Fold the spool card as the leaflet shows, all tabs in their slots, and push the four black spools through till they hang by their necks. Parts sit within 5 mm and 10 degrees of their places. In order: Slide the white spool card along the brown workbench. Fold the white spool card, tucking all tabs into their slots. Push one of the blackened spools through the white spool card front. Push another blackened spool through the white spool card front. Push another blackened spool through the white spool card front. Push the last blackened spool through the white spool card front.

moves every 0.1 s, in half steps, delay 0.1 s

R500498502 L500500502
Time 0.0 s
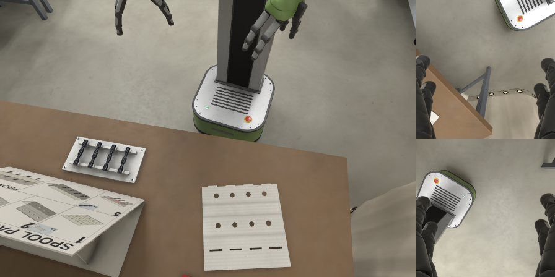C564 R454621407505599490403502475126t518426647i518574647m482574647r482426647e480589477 L542621388486599502576510564126t518574647i518426647m482426647r482574647e578587454

B503501502
R500500502 B512504508
B523508516
L502502491 B533512524
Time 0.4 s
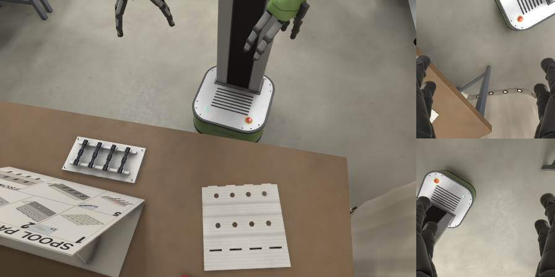C564 R454620405505599490404502474126t518426647i518574647m482574647r482426647e480589474 L543620388486599501576510565126t518574647i518426647m482426647r482574647e578587452

B542515530
B549518534
B552520537
B553520538
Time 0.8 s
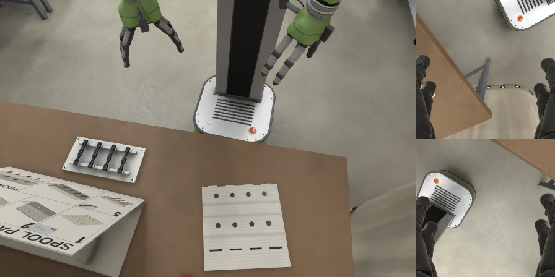C564 R464621374506599491407502464126t518426647i518574647m482574647r482426647e482589450 L554621365486599500569510572126t518574647i518426647m482426647r482574647e581587437

B551519537
B547518534
B541515530
B533511524
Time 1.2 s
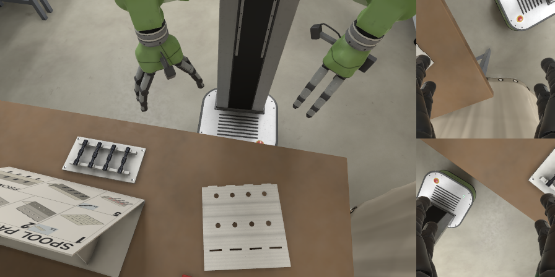C564 R477621346507599492411502455126t518426647i518574647m482574647r482426647e488589421 L567621347486599499561510578126t518574647i518426647m482426647r482574647e588587419

B523508516
B512504508
hold
hold
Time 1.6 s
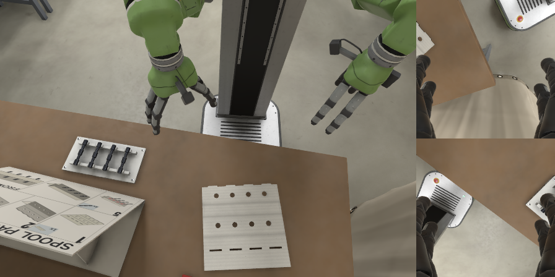C564 R485621331507599492413502450126t518426647i518574647m482574647r482426647e492589407 L575621337486599498557510582126t518574647i518426647m482426647r482574647e592586411

hold
hold
hold
hold
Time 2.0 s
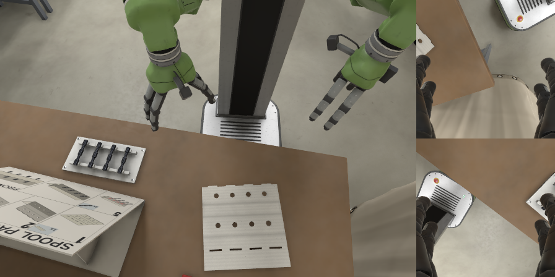C564 R484621333507599492413502450126t518426647i518574647m482574647r482426647e492589407 L574620338486599498557510581126t518574647i518426647m482426647r482574647e592587410

hold
hold
hold
Lt500508496i500492496m500502499r500508496
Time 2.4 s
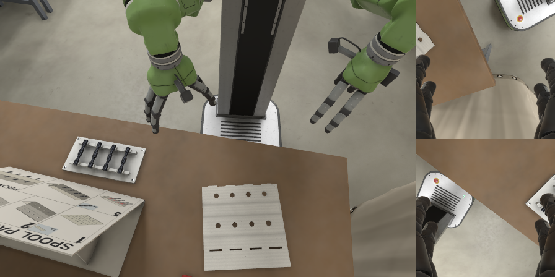C564 R485621332507599492413502450126t518426647i518574647m482574647r482426647e492589407 L575621337486599498557510582126t518574647i518426647m482426647r482574647e592587410

Lt500520489i500481490m500511503r500519490
Lt500523485i500480489m500522505r500520489
Li500481488m500522505r500519488
Li500486489m500522503r500514489
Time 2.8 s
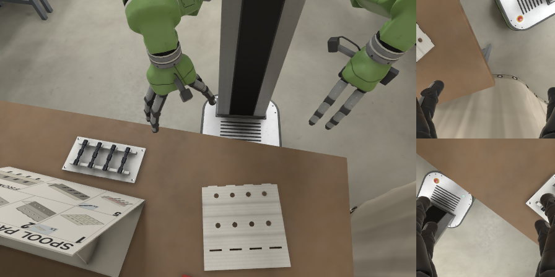C564 R485621332507599492413502450126t518426647i518574647m482574647r482426647e492589407 L575621338486599498557510581126t518595634i518408637m482441650r482592637e592587410

Lm500522501
Lm500522500
Lm500521498
Lm500521496
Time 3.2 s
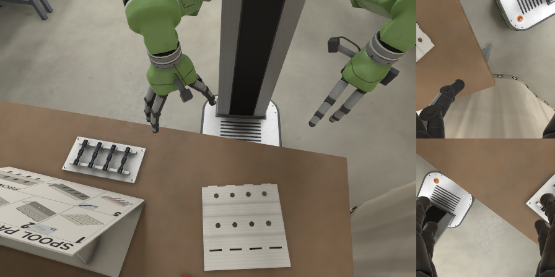C564 R485621332507599492413502450126t518426647i518574647m482574647r482426647e492589407 L575621338486599498557510581126t518599631i518397628m482467652r482603628e592587410

Lm500521495
Lm500520494
Lm500519492
Lm500518491
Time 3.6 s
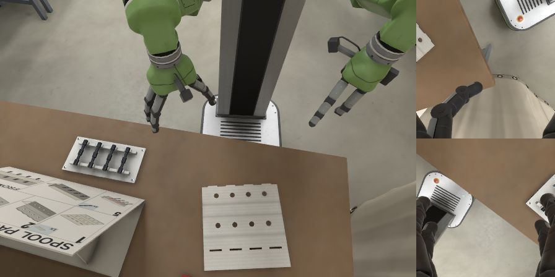C564 R485621332507599492413502450126t518426647i518574647m482574647r482426647e492589407 L575621338486599498557510581126t518599631i518397628m482492646r482603628e592587410

Lm500518490
Lm500517489
L500498504m500513490
Lm500508491
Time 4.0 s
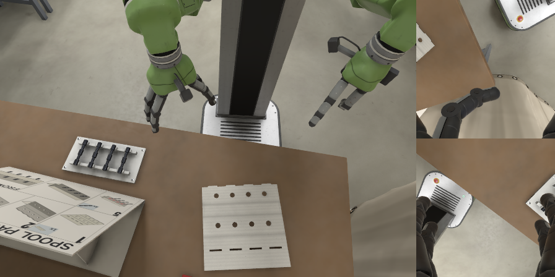C564 R485621332507599492413502450126t518426647i518574647m482574647r482426647e492589407 L575621338486599498557510581126t518599631i518397628m482513634r482603628e592587410

Lm500505493
Lm500503494
Lm500502494
R502500498500492502500t500505500i500495500m500495500r500505500 L502500500500502500500m500502494
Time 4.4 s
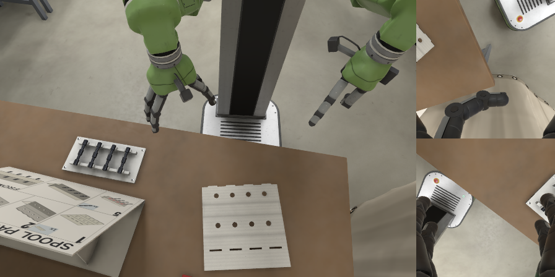C564 R485621332507599492413502450126t518426647i518574647m482574647r482426647e492589407 L575620338486599498557510581126t518599631i518397628m482520625r482603628e592586410

R506500494498478504500t500511500i500489500m500489500r500511500 L502500496498506498500m500502494
R510498486496462506500t500511500i500489500m500489500r500511500 L502500492496508498500m500501494
R515500482496448508500t500509499i500489499m500489499r500511499 L504502490496512498500m500501494e498510492
R517500481494440510500t500507500i500489500m500489500r500511500 L504504488494514496500m500501494e498510490
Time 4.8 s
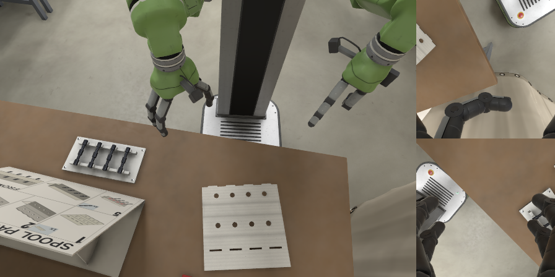C564 R486621330506599492426498433109t518437647i518562647m482562647r482438647e492589406 L575621336487599497561511578126t518599631i518397628m482522617r482603628e592587410

R517500479494438510500t500505500i500489500m500489500r500511500 L504502486494516494500m500501494e498506492
R517500477494438510500t500506500i500488500m500488500r500512500 L507502484492520494500m500500493
R517500479494438510500t500507500i500489500m500489500r500511500 L507504482492522494500m500500494
R519500479494438512500t500508500i500489500m500489500r500511500 L507504480492522494500m500500494
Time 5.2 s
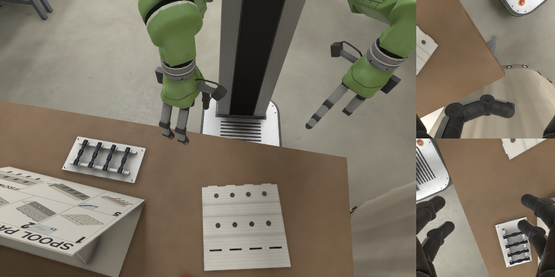C564 R490621324502599489466491407087t518445647i518549647m482549647r482452647e492588403 L576622332490599494572511568126t518599631i518397628m482523608r482603628e592588407

R521498477494438512500t500508500i500488500m500488500r500512500 L505502480492522494500m500500494
R521500479496438512500t500509500i500488500m500488500r500512500 L507504480492522494500m500499494
R521500479496438512500t500509500i500488500m500488500r500512500 L507504478492522492500m500499494
R523500477494438512500t500509500i500488500m500488500r500512500 L505504478492522492500m500499495
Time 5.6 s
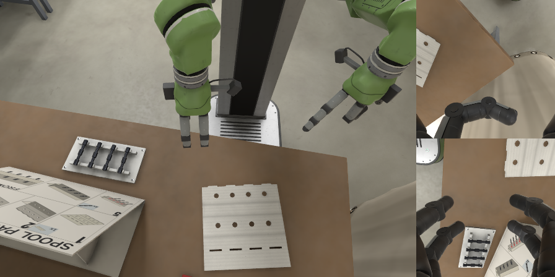C564 R494622319499599486514487402063t518456647i518535647m482535647r482465647e493587400 L578623327494599490583511554126t518599631i518397628m482522601r482603628e591589405

R523500477494438512500t500511500i500488500m500488500r500512500 L505504478492522492500
R523498477496440512500t500512500i500494500m500494500r500506500e506502486 L505504478492522492500m500500499
R525498477496440512500t500512500i500494500m500494500r500506500e507508482 L505504476492522492500e498502494
R527500477496438514500t500512500 L505504476494522492500e498498490
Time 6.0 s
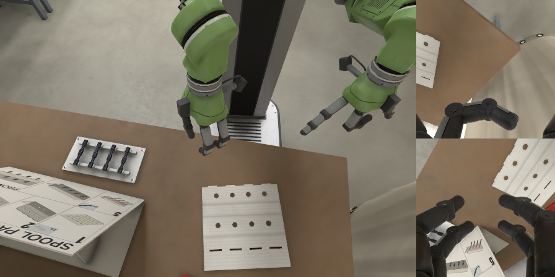C564 R499622313497598482559487420038t518470647i518523647m482523647r482477647e494586397 L579624322498599485592507539126t518599631i518397628m482522597r482603628e591590402

R529500477496438514500t500508498i500485496m500485496r500515496 L505504476494522492500e498502488
R531500477496438514500t500502500i500499500m500499500r500501500 L505504476492522492500e498504490
R531500479496438514500t500504499i500496499m500496499r500504499 L505504476492522492500e498504490
R531500479495438516500t500501501i500506502m500506502r500494502 L503502476494522492500e496504488
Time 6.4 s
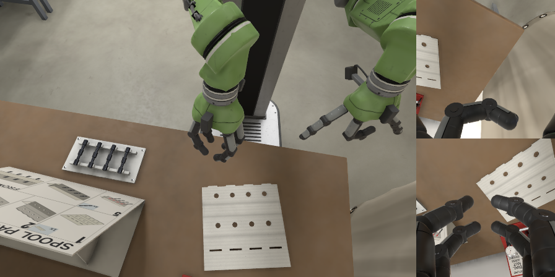C564 R506622307496597478590494457021t518478646i518516646m482516646r482484646e496586394 L580625316502598481598503522126t518599631i518397628m482522597r482603628e590590400

R531500477495440516500i500504501m500504501r500496501 L503504476494522490500e496504488
R533500477495440516500 L503504474494522490500e496502488
R535500479493438516500 L503504474494522490500e496502488
R537500479493438516500 L503504474494522490500e496504490
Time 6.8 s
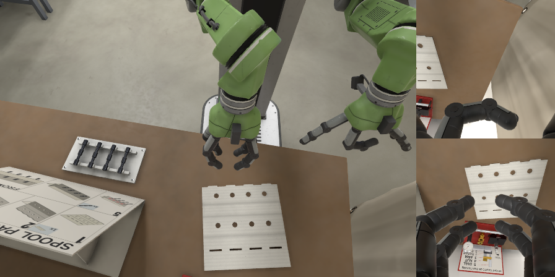C564 R513622302495596473600506503024t518480647i518520647m482520647r482480647e498585391 L581626309505597477600496505126t518599631i518397628m482522597r482603628e590591396

R537500481495440518500 L503510474494522490500e496506490
R539498481495440518500 L501516478494520492500e498508494
R539498481493440518500e506496492 L501524482494516494500e498514496
R541500481493440520500e512500488 L500530490496510494500e500510500
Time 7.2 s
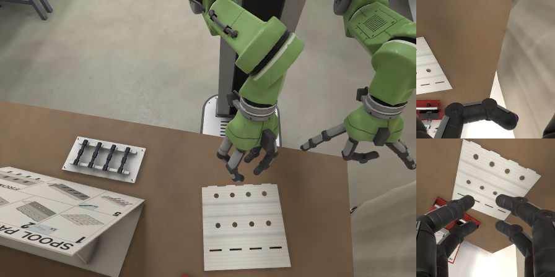C564 R521623297496595468586519547024t518480647i518520647m482520647r482480647e501583388 L582630304508596472599489489126t518599631i518397628m482522597r482603628e589591394

R543500481493440520500 L502528494498506496500
R543500483493440520500 L500526498
R542500485493442520500 L500526500498502500500
R545500483493442520500 L500526502
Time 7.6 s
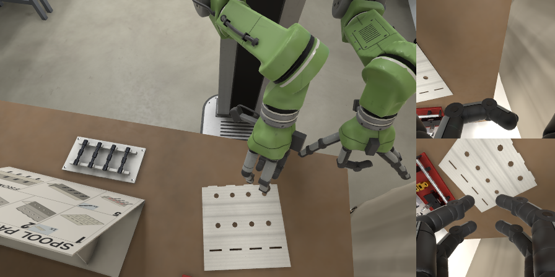C564 R531623292498593462552533579024t518480647i518520647m482520647r482480647e504583386 L582636302509595471598486485126t518599631i518397628m482522597r482603628e589594394

R545504483493440522500 L500526502
R542518485493444520500 L500526502
R538538487493450516500 L498526502
R526556493494462512500 L498524504
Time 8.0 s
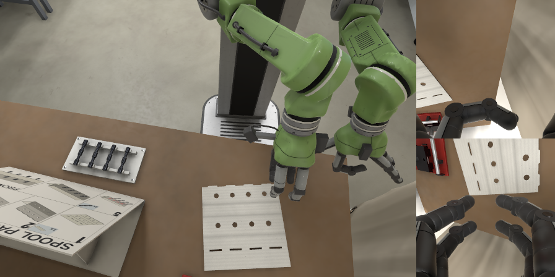C564 R541626288501591458508542590024t518480647i518520647m482520647r482480647e507583383 L582642302509595471598486485126t518599631i518397628m482522597r482603628e589596395

R512564498496482506500 L500520502
R500564502 L500516502
R498554502 L498512502
R498538502 L498508504
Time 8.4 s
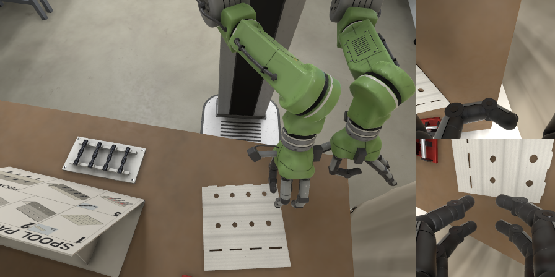C564 R544640287502590456495544590024t518480647i518520647m482520647r482480647e508587383 L582647302509595471598486485126t518599631i518397628m482522597r482603628e590598395

L500502502
hold
hold
hold
hold
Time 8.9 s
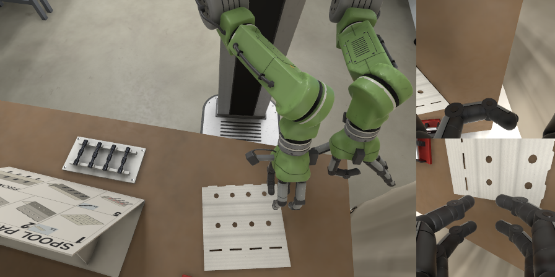C564 R544643287502590456495544590024t518480647i518520647m482520647r482480647e508589384 L582648302509595471598486485126t518599631i518397628m482522597r482603628e590598396

hold
R498498504
R498498504500498500500
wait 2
L500500502
R500510502e500498498 L500510502e500514498
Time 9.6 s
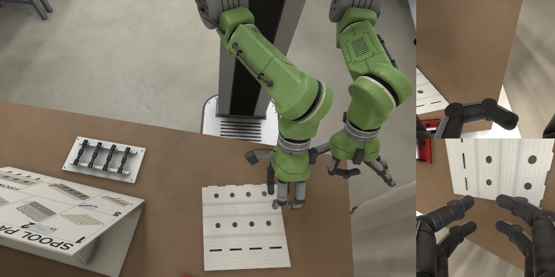C564 R543643287503590456494544590024t518480647i518520647m482520647r482480647e508589384 L582648302509595471598486485126t518599631i518397628m482522597r482603628e590598396

R500526502e500520498 L498524502e500530498
R500538502e500540498 L498536502e500540498
R500538502e500542498 L500540502e500542498
R498528502e500532500 L500530502e500532498
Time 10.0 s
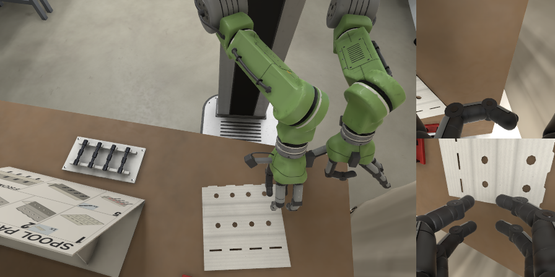C564 R543649287503590456494544590024t518480647i518520647m482520647r482480647e508593384 L582653302509595471598486485126t518599631i518397628m482522597r482603628e590604396

R498514502 Le500514498
hold
hold
hold
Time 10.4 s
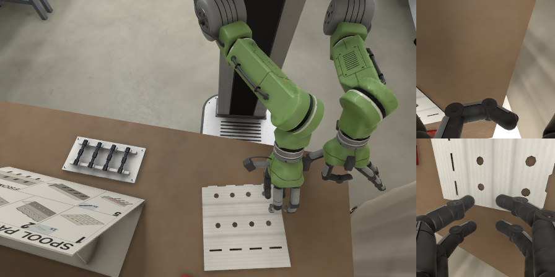C564 R543652287503590456494544590024t518480647i518520647m482520647r482480647e508598384 L582657302509595471598486485126t518599631i518397628m482522597r482603628e590608396

hold
R496516496492500500500
R492534490486500498500
R490544488484500497500
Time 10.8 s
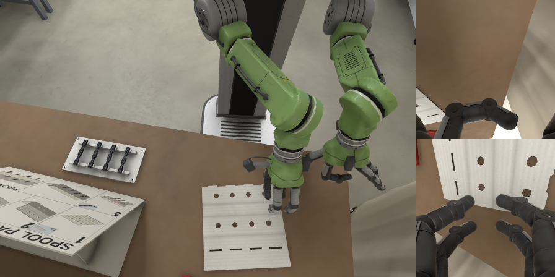C564 R543654286503589454494546589024t518480647i518520647m482520647r482480647e507599384 L582657302509595471598486485126t518599631i518397628m482522597r482603628e590608396

R490544488484500499500
R494538496490500500500
R498528504 L500500502
R497514520
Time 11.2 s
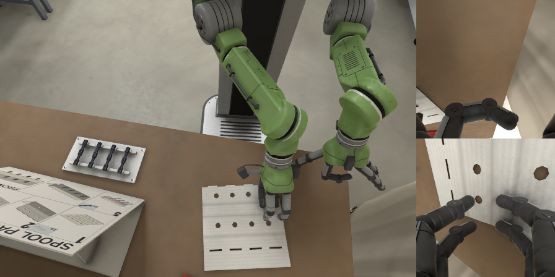C564 R542663283503584446495554584024t518480647i518520647m482520647r482480647e506604387 L582657302509595471598486485126t518599631i518397628m482522597r482603628e590608396

R497508540
R496506552
R496506556i500505501m500504501
R496504556m500505502
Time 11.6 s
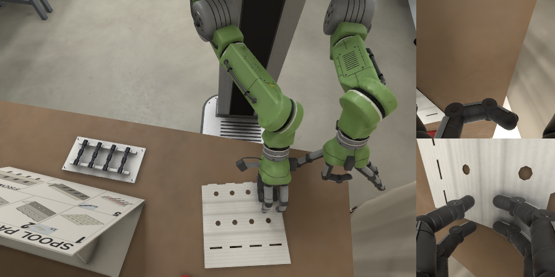C564 R541664288504584445495555584021t518480647i518517646m482517646r482480647e504605393 L582657302509595471598486485126t518599631i518397628m482522597r482603628e590608396

R494504556i500506502m500506502
R494506556i500506502m500506502
R496506556i500506502m500507502
R496506556i500507502
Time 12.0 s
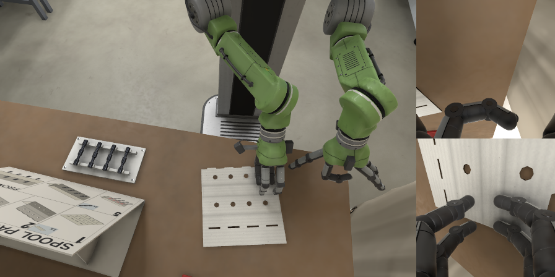C564 R541664300504584445495555583021t518480647i518517646m482517646r482480647e500607402 L582657302509595471598486485126t518599631i518397628m482522597r482603628e590608396

R496506558m500508502
R494506558i500508502
R494508558
R496508556i500508502m500508501
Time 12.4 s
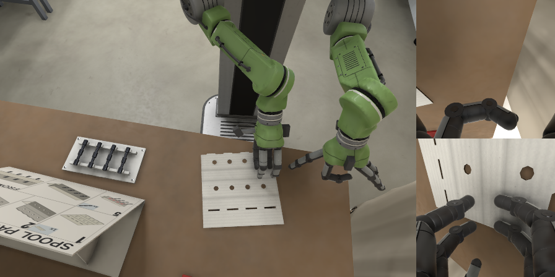C564 R540664313504583445495555583022t518480647i518518646m482518646r482480647e495607411 L582657302509595471598486485126t518599631i518397628m482522597r482603628e590608396

R496508556i500508502
R494508552m500508502
R495506544i500509502m500508502e479490523
R497496528m500508502e488488514
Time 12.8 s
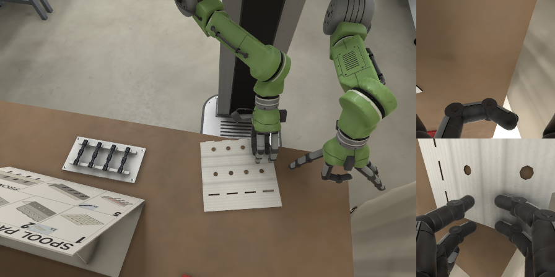C564 R539664322504583445495555583022t518480647i518518646m482519646r482480647e489606418 L582657302509595471598486485126t518599631i518397628m482522597r482603628e590608396

R497486516i500509502m500508502 Le500504498
R497478518498500500500
R499474530496500500500i500499500m500498500
R499478546i500494499m500494499e469502523 Le500498500
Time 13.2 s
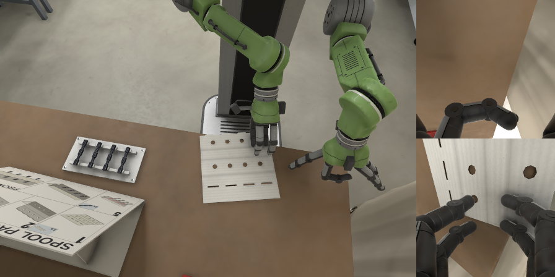C564 R539661328504583445495555583031t518480647i518527648m482527648r482480647e486604421 L582657302509595471598486485126t518599631i518397628m482522597r482603628e590608396

R496488558498500500500i500493499e463512525 Le500496500
R496494552496500500500i500495499m500496499
R497496538
R499500522
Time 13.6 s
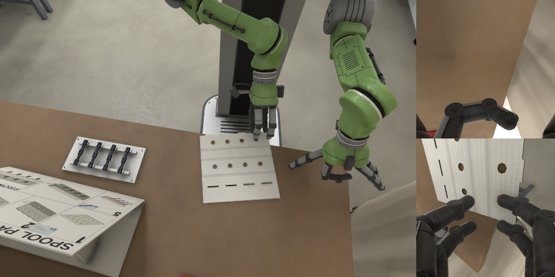C564 R538658339504582443495557582025t518480647i518521647m482521647r482480647e479605426 L582657302509595471598486485126t518599631i518397628m482522597r482603628e590607396

hold
hold
hold
hold
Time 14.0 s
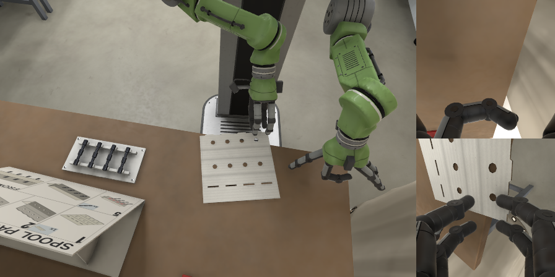C564 R538658341504582443495558582024t518480647i518520647m482521647r482480647e477604427 L582657302509595471598486485126t518599631i518397628m482522597r482603628e590607396

R500498502
R500504506498500500500 L488502498
R500514514492498500500 L468506493500498500500
R497524518488496500500 L452512488500496500500
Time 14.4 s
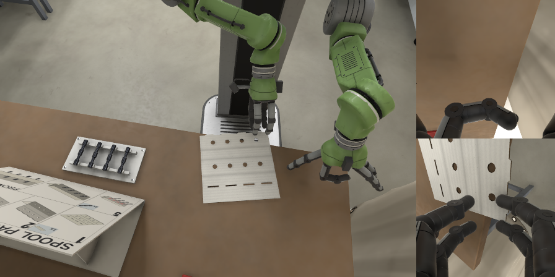C564 R538659342504581442495559581024t518480647i518520647m482521647r482480647e477605427 L580658301509595471598486485126t518599631i518397628m482522597r482603628e589608395

R497528518488498500500 L442518486500496500500
R498530512492498500500 L452524490
R500528506 L476530497
R500524500 L496528500
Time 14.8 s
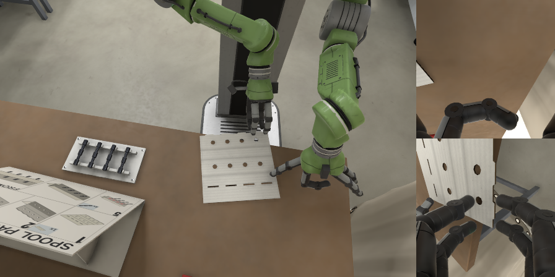C564 R538665345505577436494564576024t518480647i518520647m482521647r482480647e472606428 L569662299510595471598486487126t518599631i518397628m482522597r482603628e586608390

R502518494 L508524502
R502512486 L512520500
R503504480 L512518500
R503500480 L510522500i500504504
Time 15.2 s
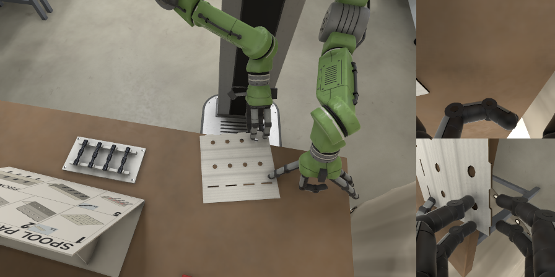C564 R538669342505577436494564576024t518480647i518520647m482521647r482480647e473608428 L571667298509595471598487487126t518599631i518393625m482522597r482603628e586610390

R501498478 L508528502i500508508
R501492482 L506532504i500512511
R500482490502500500500 L504534504i500516515
R500472494504500500500 L504534506
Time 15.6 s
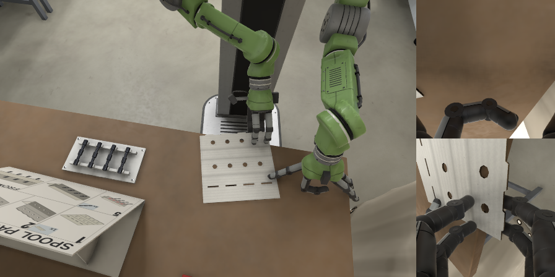C564 R538667338505577436494564577024t518480647i518520647m482521647r482480647e477608427 L572669298505596471599491487126t518599631i518389620m482522597r482603628e587611390

R498464494506500500500 Li500517516
R500458490508500500500 Li500516516
R501452484512500500500m500499500 L502526506
R501448476516500501500 L502526506i500516516
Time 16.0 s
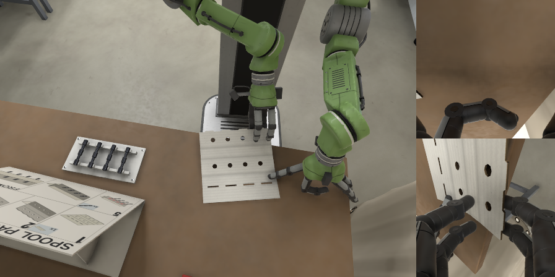C564 R539659337505580440493560580025t518480647i518521647m482521647r482480647e478607427 L572670298502596472599494487126t518599631i518388619m482522597r482603628e588611390

R501448468520500503500i500499499
R503450462522502503500i500498499m500498499 Li500516516
R503456458522502503500
R503464458520500501500m500497499
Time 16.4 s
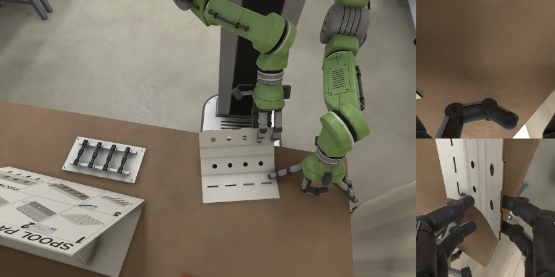C564 R539650332504587451493549587025t518480647i518521647m482521647r482480647e487604421 L572670298502596472599494487126t518599631i518388619m482522597r482603628e588611390

R501470462516500501500i500497499
R501480472512500502500
R500490486
hold
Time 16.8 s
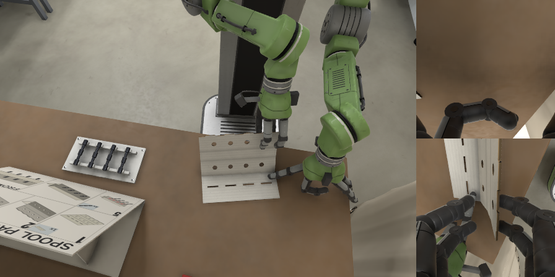C564 R540643324503593463492537592025t518480647i518521646m482520647r482480647e495601410 L572671297502596472599494487126t518599631i518388619m482522597r482603628e588611390

hold
Rt500505500i500499500m500499500r500505500
R498500498i500501500m500499500
Rt500505500m500499500r500506500
Rt500505500m500499500r500506500
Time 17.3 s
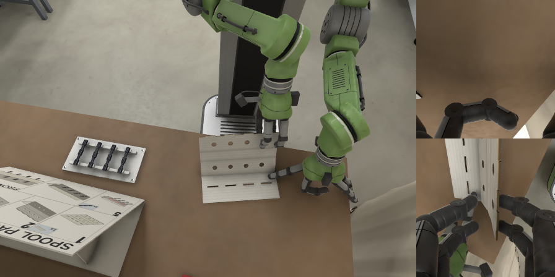C564 R540643324503593463492537592021t518484647i518521647m482521647r482484647e495600410 L572671297502596472599494487126t518599631i518388619m482522597r482603628e588611390

Rt500505500m500499500r500506500
Rt500505500r500506500
Rt500505500r500506500
Rt500505500r500506500
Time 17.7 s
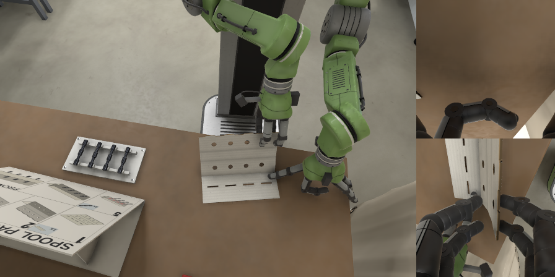C564 R540643324503593463492537592016t518490647i518522647m482521647r482490647e495600410 L572671297502596472599494487126t518599631i518388619m482522597r482603628e588611390

Rm500498500r500503500
Rt500505497i500490497m500489496r500508495
Rt500512493i500478492m500476491r500519489
Rt500519488i500468485m500467483r500528481
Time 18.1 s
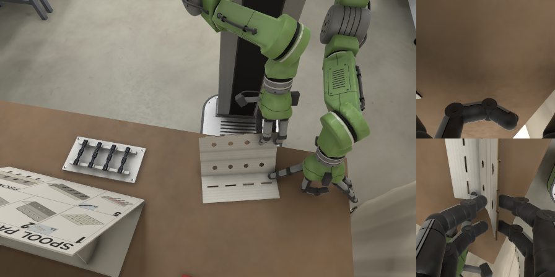C564 R540643324503593463492537592005t518496645i518518645m482517646r482498645e495600410 L572671297502596472599494487126t518599631i518388619m482522597r482603628e588611390

Rt500516489i500472485m500470483r500525482
Rt500515490i500474486m500472484r500526482
hold
Rt500514491r500525483
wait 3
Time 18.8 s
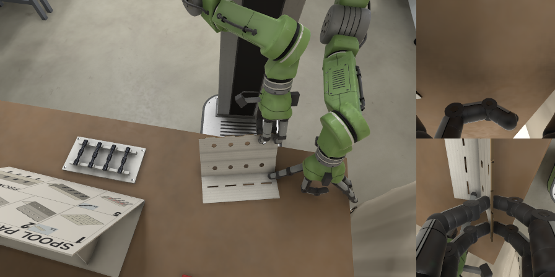C564 R540643324503593463493537592000t518500643i518513644m482513645r482500643e495600410 L572671297502596472599494487126t518599631i518388619m482522597r482603628e588611390

hold
R498500498
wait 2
R498504498508500500500
R498506498516500501500
R496510498524500499500
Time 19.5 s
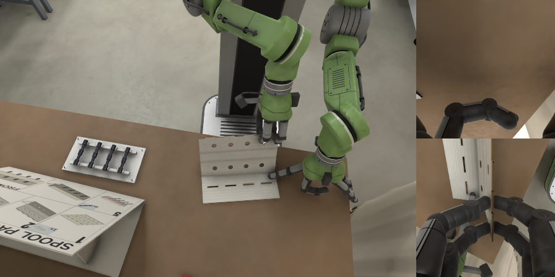C564 R540643324503594465492535593000t518500643i518513644m482513644r482500643e496600409 L572670298502596472599494487126t518599631i518388619m482522597r482603628e588611390

R496514498532500499500e524494453
R496518496534500501500e526492445
R496522492536500501500e524488443
R496526488534500501500e522484441
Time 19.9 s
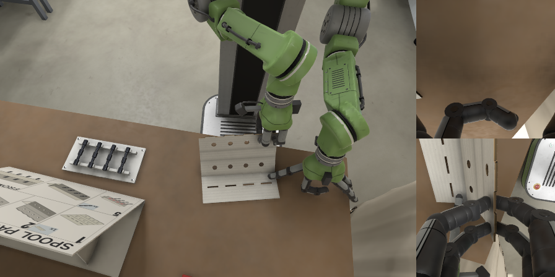C564 R539645325503599485493515599000t518501642i518513644m482513645r482501642e501598400 L572670298502596472599494487126t518599631i518388619m482522597r482603628e588611390

R496530486532500499500t500512493i500473485m500470483r500523484 L502526506499500482500
R496538490524500497500
R496544494514500496500
R496546498506500496500
